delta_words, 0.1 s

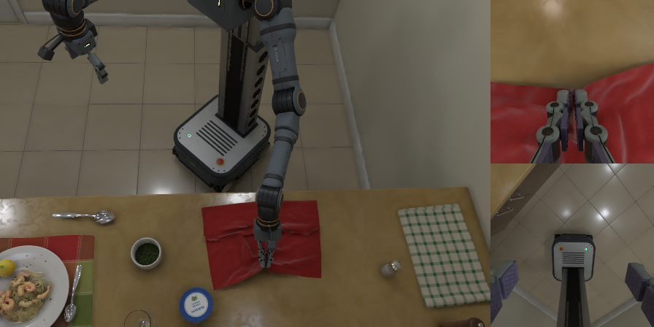R -342 889 719, 0 100 0, -75 0 66, 106. L 166 1240 302, 4 81 -58, -100 1 -7, 4. Camera 1295, 7 89 45, 100 -8 0

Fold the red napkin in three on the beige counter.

R down 1 near 1 open 1 L left 1 up 21 away 24 tipnear 1 ccw 1 tipright 1 close 3
